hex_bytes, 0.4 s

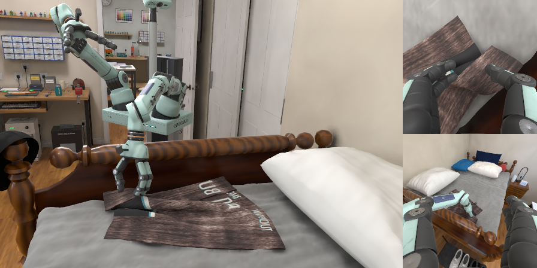R -428 76 1224, 63 39 -67, -73 0 -69, 152, tips 0 -92 177, 15 91 178, -15 91 178. L -229 554 971, -5 94 -35, -87 13 48, 62, tips 0 44 176, 15 -40 178, -15 -40 178. Camera 1526, 2 32 95, 100 -5 0

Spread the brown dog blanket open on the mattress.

8008008008008008000008008008008008008008008008008DA8F273881383F5E693580084F8118007A580B8007B380B
